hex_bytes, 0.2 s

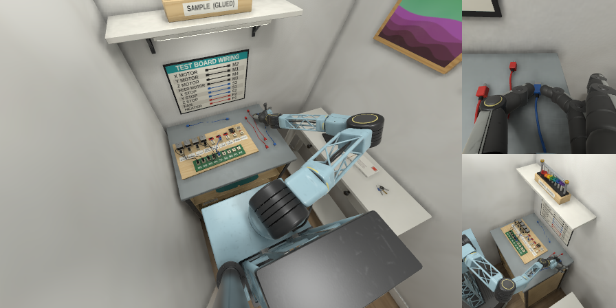R 228 881 942, -23 55 80, 96 1 27, 9, tips 0 -21 175, 30 104 173, 0 12 175, -30 102 172. Base. Camera 899, 0 84 54, 100 0 0

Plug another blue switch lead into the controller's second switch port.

800800800800800800FFF8008008008008008008008008008007CB827800800800
